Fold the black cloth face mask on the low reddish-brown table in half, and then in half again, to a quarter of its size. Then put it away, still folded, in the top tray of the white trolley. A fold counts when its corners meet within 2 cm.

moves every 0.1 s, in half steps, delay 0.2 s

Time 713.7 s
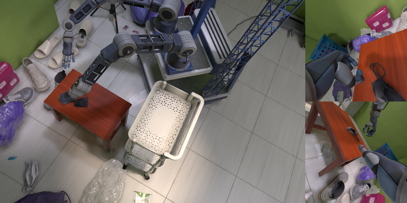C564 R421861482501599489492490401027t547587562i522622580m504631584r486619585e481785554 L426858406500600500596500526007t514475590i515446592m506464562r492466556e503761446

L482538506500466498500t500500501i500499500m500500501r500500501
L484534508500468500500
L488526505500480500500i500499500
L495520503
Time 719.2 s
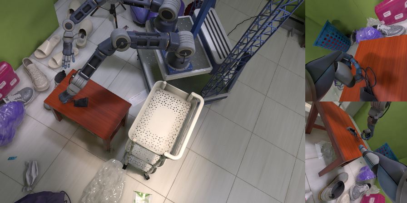C564 R421861482501599489492490401027t547587562i522622580m504631584r486619586e481785554 L424861410503600501591497541000t515472590i517461591m505463554r492464548e501763455

L535456506500526498500e528436459
L538458503500524500500e530440460
L541462502500522500500
L545468503502522500500
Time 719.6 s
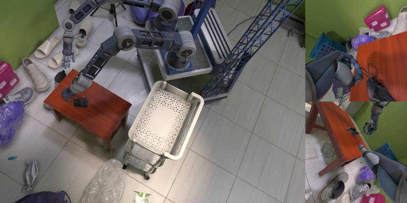C564 R421861482501599489492490401027t547587562i522622580m504631584r486619585e481785554 L431852411504600500598496522000t515472590i517461591m505463554r492464548e507748446

L549472503502522500500
L549474503500520500500
L550480506500518498500
L553484502500516498500
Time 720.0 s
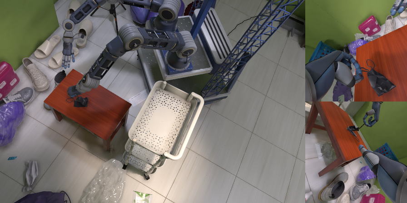C564 R421861482501599489492490401027t547587562i522622580m504631584r486619585e481785554 L441845412503600500600497505000t515472590i517461591m505463554r492464548e513738441

L555490503
L555496503
L554500505
L553504502
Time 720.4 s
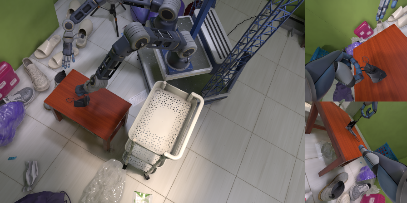C564 R421861482501599489492490401027t547587562i522622580m504631584r486619585e481785554 L452843412504600499600496496000t515472590i517461591m505463554r492464548e519731437

L553510502
L552516504
L550518504
Rr500499500 L547520503
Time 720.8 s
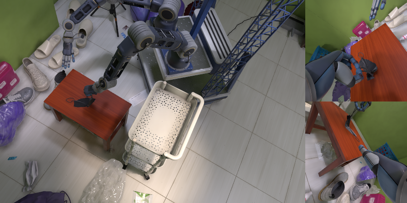C564 R421861482501599489492490401027t547587562i522622580m504631584r486619585e481785554 L464844413504600499600496496000t515472590i517461591m505463554r492464548e522728436

Rr500502497 L538518503
L528512503
L515506499
hold
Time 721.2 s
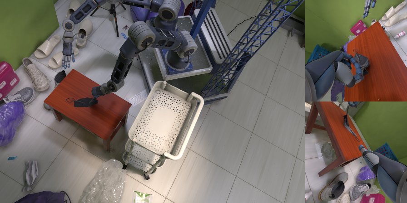C564 R421861482501599489492490401027t547587562i522622580m504631584r486618586e481785554 L473849413504600499600496496000t515472590i517461591m505463554r492464548e522728436

hold
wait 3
L501498502
hold
hold
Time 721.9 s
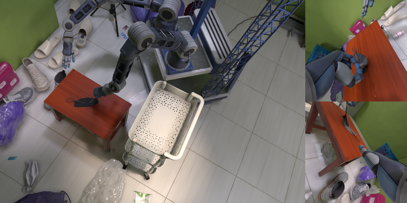C564 R421861482501599489492490401027t547587562i522622580m504631584r486619585e481785554 L474849413504600499600496496000t515472590i517461591m505463554r492464548e522729436

hold
hold
R517490490498494500500
R534482479496486501500
R548474472493480502500
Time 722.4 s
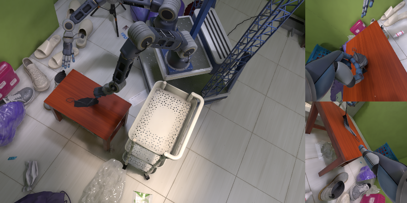C564 R422861481501599489493489401027t547587562i522622580m504631584r486619585e481784555 L474849414504600499600496496000t515472590i517461591m505463554r492464548e522729436

R555470468491476502500
R548474472494478501500
R536482480496484501500
R519490488
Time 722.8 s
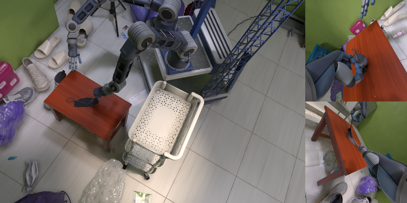C564 R433855475502599484510484402027t547587562i522622580m504631584r486619585e482782557 L474849414504600499600496496000t515472590i517461591m505463554r492464548e522729436

R507496498498498500500
hold
R500498500r500499500
Rr500502497 L500498500
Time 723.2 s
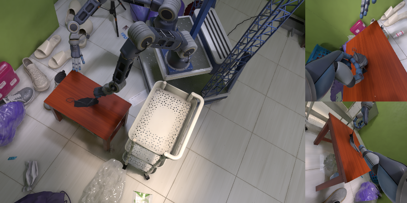C564 R435854473502598483513483402027t547587562i522622580m504631584r486619585e482782558 L474849414504600499600496496000t515472590i517461591m505463554r492464548e522729436

L495496497
Rr499504495 L487492493
L482486489500502502500
L479484487
